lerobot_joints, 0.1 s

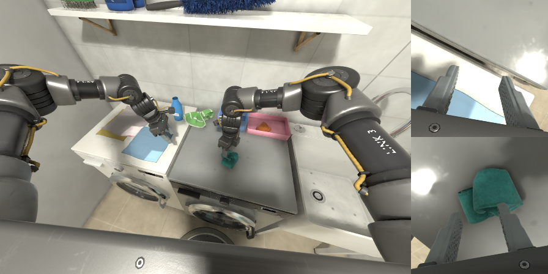R joints 94 4 -113 86 -70 8 113, 516 -68 386, -5 -4 -100, 85 -53 -2, 44. L joints 96 39 -113 96 -53 12 64, 555 221 421, 3 -34 -94, -100 -9 0, 50. Torso joints 806. Base. Head 5 50. Camera 127 6 947, 64 6 -77, 9 -100 0
{"right_j1.pos": 94.2, "right_j2.pos": 4.2, "right_j3.pos": -113.2, "right_j4.pos": 85.7, "right_j5.pos": -70.4, "right_j6.pos": 8.4, "right_j7.pos": 113.3, "right_grip.pos": 40, "left_j1.pos": 96.5, "left_j2.pos": 38.7, "left_j3.pos": -112.6, "left_j4.pos": 96.0, "left_j5.pos": -53.2, "left_j6.pos": 12.2, "left_j7.pos": 64.1, "left_grip.pos": 46, "t1.pos": 805.7, "forward.pos": 0.0, "left.pos": 0.0, "turn_left.pos": 0.0, "pan.pos": 5.1, "tilt.pos": 49.9}

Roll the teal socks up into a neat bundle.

{"right_j1.pos": 94.0, "right_j2.pos": -2.9, "right_j3.pos": -118.3, "right_j4.pos": 76.0, "right_j5.pos": -72.2, "right_j6.pos": 15.4, "right_j7.pos": 114.9, "right_grip.pos": 40, "left_j1.pos": 96.4, "left_j2.pos": 38.6, "left_j3.pos": -112.6, "left_j4.pos": 95.9, "left_j5.pos": -53.2, "left_j6.pos": 12.2, "left_j7.pos": 64.1, "left_grip.pos": 46, "t1.pos": 806.6, "forward.pos": 0.0, "left.pos": 0.0, "turn_left.pos": 0.0, "pan.pos": 5.1, "tilt.pos": 49.9}
